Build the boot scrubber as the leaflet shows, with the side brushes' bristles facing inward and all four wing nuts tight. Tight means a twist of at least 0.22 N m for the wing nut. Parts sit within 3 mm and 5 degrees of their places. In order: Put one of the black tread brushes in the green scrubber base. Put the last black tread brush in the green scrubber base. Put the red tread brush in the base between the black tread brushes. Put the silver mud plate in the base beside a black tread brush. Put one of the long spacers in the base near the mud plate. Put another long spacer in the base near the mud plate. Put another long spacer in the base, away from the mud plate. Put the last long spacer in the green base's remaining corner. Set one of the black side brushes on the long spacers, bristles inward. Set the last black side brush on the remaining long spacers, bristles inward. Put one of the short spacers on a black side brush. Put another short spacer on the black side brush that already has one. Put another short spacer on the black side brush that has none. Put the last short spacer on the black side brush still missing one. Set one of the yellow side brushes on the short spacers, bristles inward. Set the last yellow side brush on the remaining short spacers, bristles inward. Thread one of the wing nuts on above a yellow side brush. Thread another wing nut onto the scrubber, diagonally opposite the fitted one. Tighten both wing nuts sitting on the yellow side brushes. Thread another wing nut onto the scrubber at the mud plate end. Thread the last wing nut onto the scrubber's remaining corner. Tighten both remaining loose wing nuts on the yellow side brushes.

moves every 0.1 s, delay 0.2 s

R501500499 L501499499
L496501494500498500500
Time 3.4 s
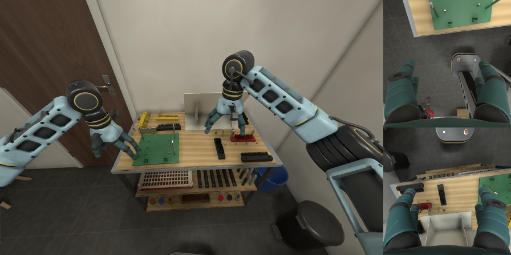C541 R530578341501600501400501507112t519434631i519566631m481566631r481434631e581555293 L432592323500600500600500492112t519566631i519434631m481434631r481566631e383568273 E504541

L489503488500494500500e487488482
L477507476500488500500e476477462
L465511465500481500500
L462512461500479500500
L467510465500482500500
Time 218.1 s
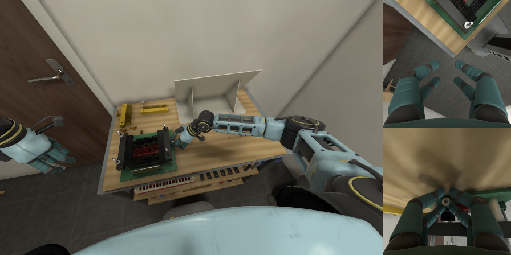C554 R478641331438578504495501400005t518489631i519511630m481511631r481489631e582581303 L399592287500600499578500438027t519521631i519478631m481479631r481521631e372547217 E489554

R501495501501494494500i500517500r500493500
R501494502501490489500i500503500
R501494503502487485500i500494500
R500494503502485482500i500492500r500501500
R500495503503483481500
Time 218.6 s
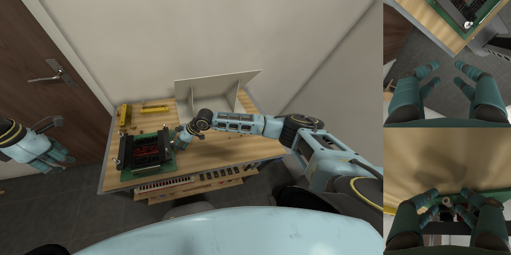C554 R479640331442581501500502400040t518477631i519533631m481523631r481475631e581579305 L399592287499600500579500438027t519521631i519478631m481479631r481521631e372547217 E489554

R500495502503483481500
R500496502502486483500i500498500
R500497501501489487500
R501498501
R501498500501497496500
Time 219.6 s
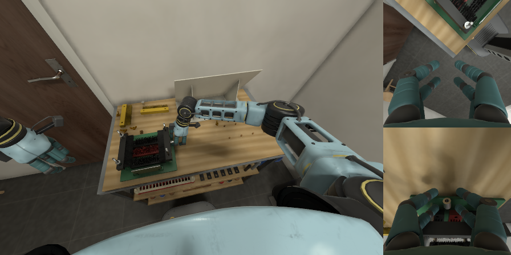C554 R479638332470595493527501404031t518476631i519524631m481524631r481476631e567573312 L399592287499600500578500438027t519521631i519478631m481479631r481521631e372547216 E489554

R499508499501498498500
R499510498501498498500
R499510498501498498500
R499508498
R500505499
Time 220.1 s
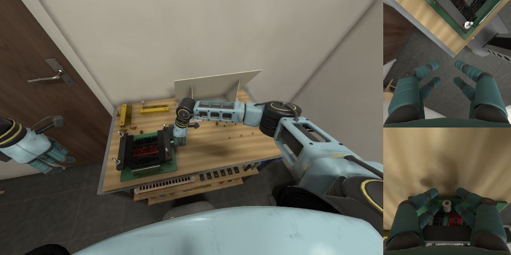C554 R478640332472596493529501404031t518476631i519524631m481524631r481476631e565574312 L399592287499600499579500438027t519521631i519478631m481479631r481521631e372547216 E489554

hold
hold
Rr500500501
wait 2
R500502498t500511501i500489500m500489501r500511501
R500501498t500502500i500495499m500497500r500504500
Rt500506498i500490497m500490497r500510497
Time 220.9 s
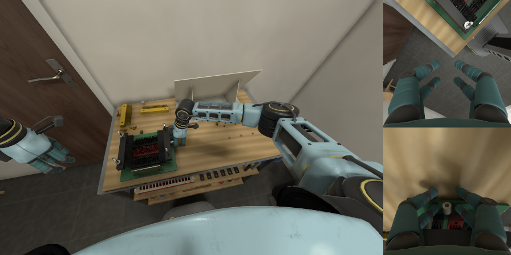C554 R478642333473596493529501404031t518476631i519524631m481524631r481476631e564574312 L399592287499600500579500438027t519521631i519478631m481479631r481521631e372547217 E489554

Rt500510496i500483494m500483494r500518494
Rt500512496i500483494m500482494r500519493
R501499499m500487496
R501497499i500494498r500513495
R501496499i500497499
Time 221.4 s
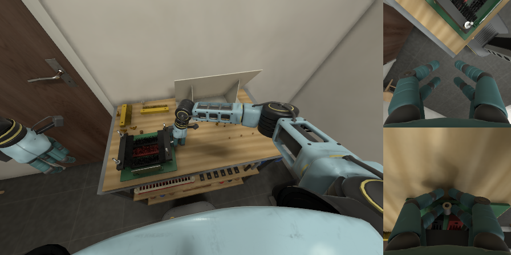C554 R478642332473596493529501404001t518489628i519507627m481514629r481486629e564574312 L399592287500600499579500438027t519521631i519478631m481479631r481521631e372547216 E489554

hold
hold
hold
hold
hold
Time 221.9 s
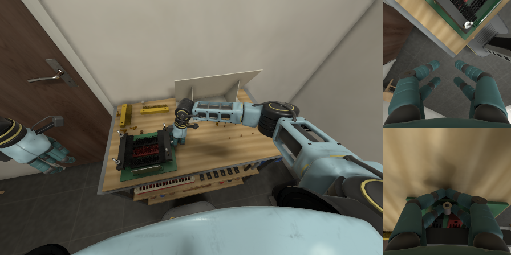C554 R478641332473596493529501404000t518491628i519504626m481514630r481486629e564574312 L399592287500600499579500438027t519521631i519478631m481479631r481521631e372547216 E489554

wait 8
R504498500
R509497501
R515496502501501498500
R522496503502502495500
R527496502503504489500
R529497501504505484500
R529498501505507481500
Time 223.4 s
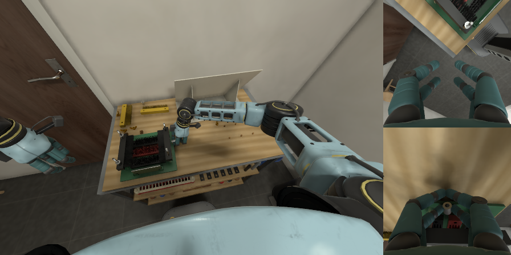C554 R481640333475597494529501404000t518491628i519504626m481514630r481486629e567573312 L399592287500600499579500438027t519521631i519478631m481479631r481521631e372547216 E489554

R527501501505507481500
R520503501503505485500
R512505500
hold
hold
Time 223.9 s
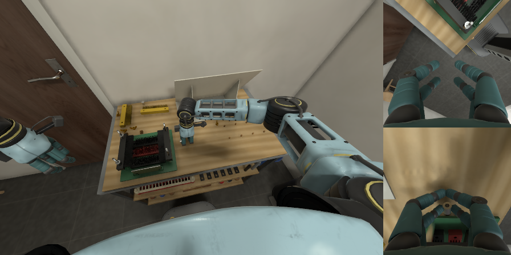C554 R492640333495600500521501402000t518491628i519504626m481514630r481486629e567570313 L399592287500600499579500438027t519521631i519478631m481479631r481521631e372547216 E489554

hold
R501500499
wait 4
R501501499
R501503499
R502504500
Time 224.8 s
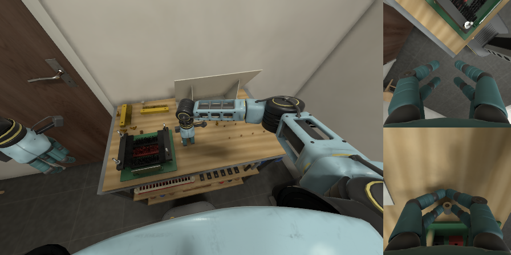C554 R493641334499600500521501402000t518491628i519504626m481514630r481486629e565570313 L399592287500600499579500438027t519521631i519478631m481479631r481521631e372547216 E489554

R502504500
R502503500
R502503499
R501503499
R501503499
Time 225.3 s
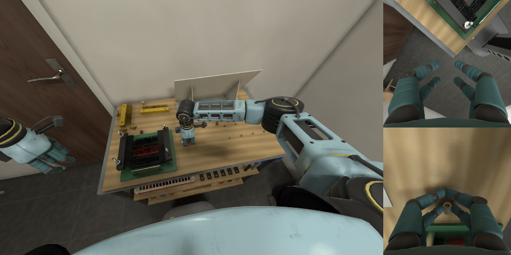C554 R493643334499600500521501402000t518491628i519504626m481514630r481486629e565570313 L399592287500600499579500438027t519521631i519478631m481479631r481521631e372547216 E489554

hold
R501499499
hold
hold
hold
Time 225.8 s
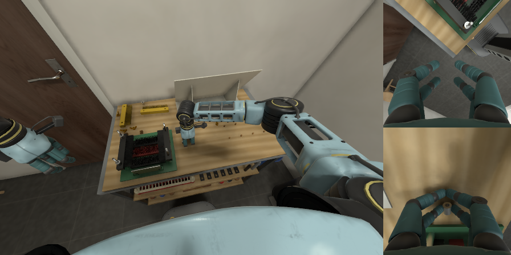C554 R493643334499600501521501402000t518491628i519504626m481514630r481486629e565571313 L399592287499600500579500438027t519521631i519478631m481479631r481521631e372547216 E489554

hold
hold
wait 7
Rt500499500i500501500m500491496r500509497
Rt500492502i500510503m500500499r500500499
Rt500486503i500518504m500509501r500491501
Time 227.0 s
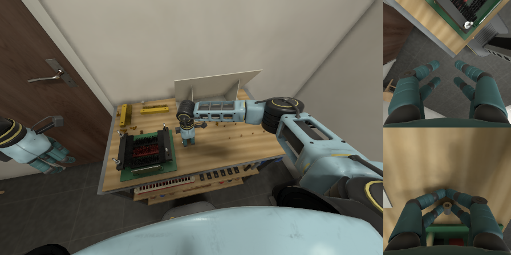C554 R493643334499600500521501402000t518491628i519504626m481514630r481486629e565571313 L399592287500600500579500438027t519521631i519478631m481479631r481521631e372547216 E489554

Rt500486503i500519504m500511501r500489501
Rm500511502r500489502
Rm500506501r500494501
hold
hold
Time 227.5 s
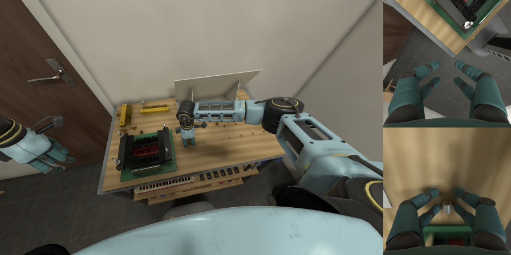C554 R493643334499600500521501402029t518477631i519522631m481523631r481477630e565571313 L399592287500600499579500438027t519521631i519478631m481479631r481521631e372547216 E489554

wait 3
R501499499
R501494499m500499500
R501488499
R497477498499500508500
R492467498497500519500
R488465496494500528500
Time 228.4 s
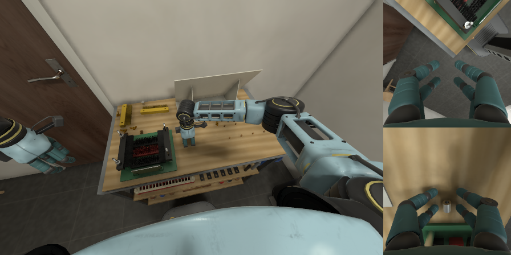C554 R493642334499600500521501402033t518475631i519525631m481525631r481475631e566570313 L399592287500600499579500438027t519521631i519478631m481479631r481521631e372547216 E489554

R485471495493500533500
R488482496494500528500
R492494498496500519500
R496500499
hold
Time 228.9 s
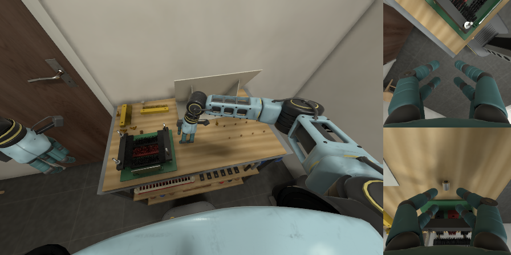C554 R488631332469595495520501402033t518475631i519525631m481525631r481475631e577570310 L399592287500600500579500438027t519521631i519478631m481479631r481521631e372547216 E489554

R500501499500500502500
hold
hold
hold
R501501500499500504500
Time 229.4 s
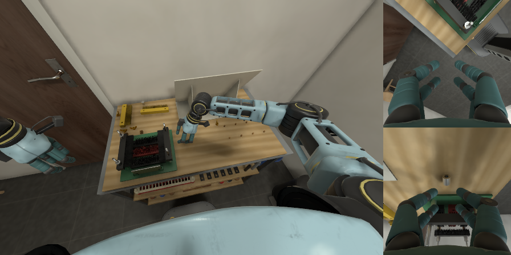C554 R487631332461592493520501402033t518475631i519525631m481525631r481475631e579572309 L399592287500600499579500438027t519521631i519478631m481479631r481521631e372547216 E489554

R502502500498500509500
R503504500497500515500
R504506500496500521500
R505508500495499526500
R505509501494499529500
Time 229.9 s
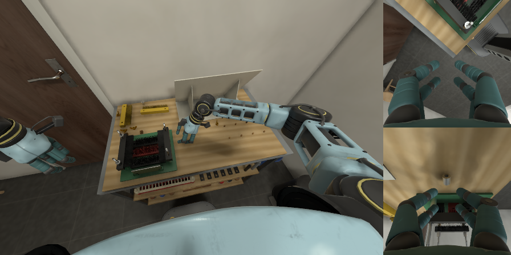C554 R487632332453588491520501402033t518475631i519525631m481525631r481475631e582573307 L399592287500600500579500438027t519521631i519478631m481479631r481521631e372547216 E489554

R505512502494500530500
R505516502494500529500
R504517502496501522500
R503517501
R502513500
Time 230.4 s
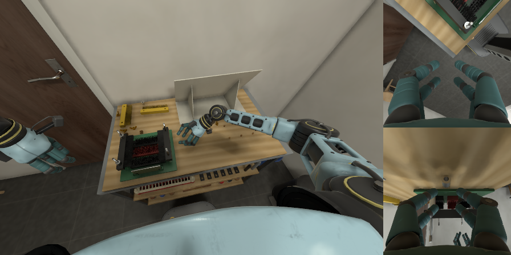C554 R488636332425564483522500402033t518475631i519525631m481525631r481475631e589581299 L399592287500600500579500438027t519521631i519478631m481479631r481521631e372547216 E489554

R501509500
R501505499
hold
hold
hold
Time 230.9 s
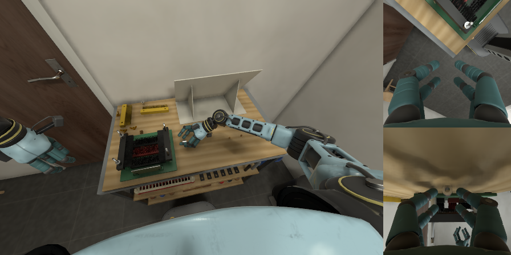C554 R488640333420558484521501402033t518475631i519525631m481525631r481475631e589586295 L399592287499600500579500438027t519521631i519478631m481479631r481521631e372547217 E489554

R501501499
hold
R501501500
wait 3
Rt500512500i500489500m500488500r500512500
hold
Rt500508500i500491500m500492500r500508500
Rt500504498i500488497m500492497r500507497
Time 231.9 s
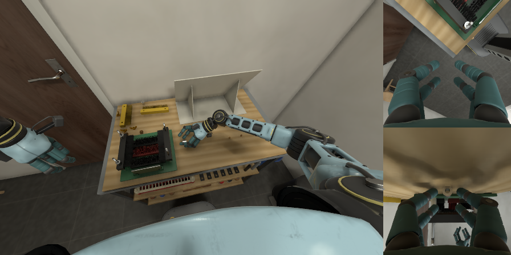C554 R488640333420557483521500402031t518477631i519525631m481523631r481476631e589586296 L399592287499600500579500438027t519521631i519478631m481479631r481521631e372547217 E489554

Rt500508497i500481494m500487495r500513495
Rt500510496i500477492m500484493r500516494
hold
Rt500508497
Rm500492497
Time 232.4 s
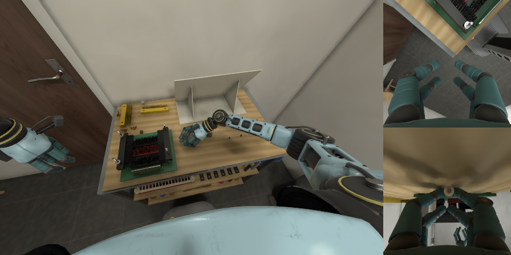C554 R488640333420558483521500402012t518489630i519518631m481506628r481493628e589586296 L399592287499600499579500438027t519521631i519478631m481479631r481521631e372547217 E489554

hold
R500500500
R500499500
R500498500
hold
Rt501506498i500485495m500495498r500505498
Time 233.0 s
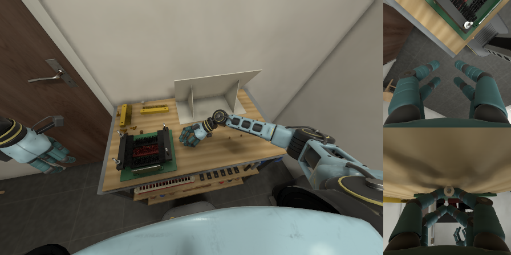C554 R488640333420558483521500402011t518489630i519517631m481505628r481494628e589586296 L399592287499600500579500438027t519521631i519478631m481479631r481521631e372547217 E489554

Rt501503499i500491497m500500499r500500501
R501499499t500502500i500493499m500502501r500498501
hold
Rt500503499i500494498
R501498499i500494498
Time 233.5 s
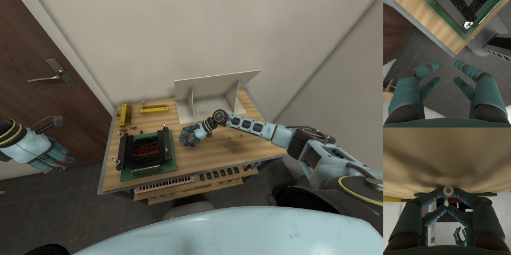C554 R488640333420558484521501402013t519488631i519517631m481507629r481492629e589586296 L399592287499600500579500438027t519521631i519478631m481479631r481521631e372547217 E489554

R501494499
R501486499501500498500
R500477499502500493500
R499470498503499484500
R498467498505499473500t500504498i500493497m500499499r500501499
